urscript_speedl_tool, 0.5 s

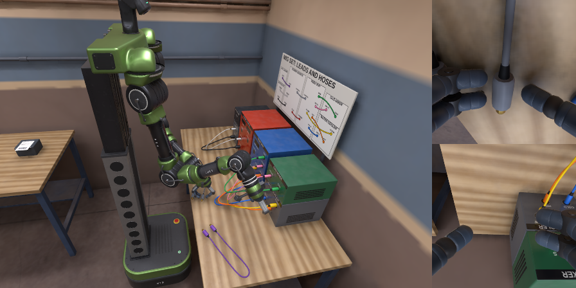R 217 750 651, 34 93 14, -38 0 92, 59, tips 0 -39 137, 12 38 138, -12 37 138. L -34 1055 966, -2 99 -16, 99 0 -14, 30, tips 0 24 129, 12 -23 131, -12 -23 131. Base. Camera 1061, 2 56 83, 100 -4 0

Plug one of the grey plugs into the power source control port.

speedl(in_tool([0.000, 0.000, 0.000, 0.00, 0.00, 0.00]), a=5) # right
rq_move(136) # right
set_thumb([0.000, 0.000, 0.000]) # right
set_index([0.000, 0.000, 0.000]) # right
set_middle([0.000, 0.000, 0.000]) # right
speedl(in_tool([0.000, 0.000, 0.006, 0.00, 0.00, 0.00]), a=5) # left
rq_move(193) # left
set_thumb([0.000, 0.000, 0.000]) # left
set_index([0.000, 0.000, 0.000]) # left
set_middle([0.000, 0.000, 0.000]) # left
set_base([0.000, 0.000, 0.000])
